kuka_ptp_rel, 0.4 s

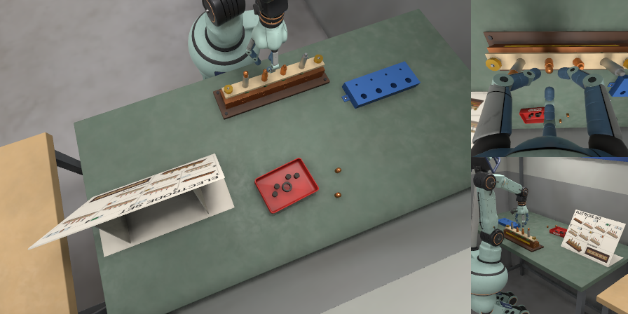R joints -20 -23 129 -4 62 -48, 240 86 155, 2 2 -100, 35 94 3, 33, tips 0 -25 146, 22 12 147, -21 12 146. Torso joints 166. Base. Camera 716 -91 760, -30 4 -95, 19 98 -2

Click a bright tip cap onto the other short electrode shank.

PTP_REL {A1 -0.23, A2 0.01, A3 -0.23, A4 -0.08, A5 0.27, A6 0.25}
GRIP(33.2)
SET_base({forward 0.7, left 1.2, turn_left -0.01})
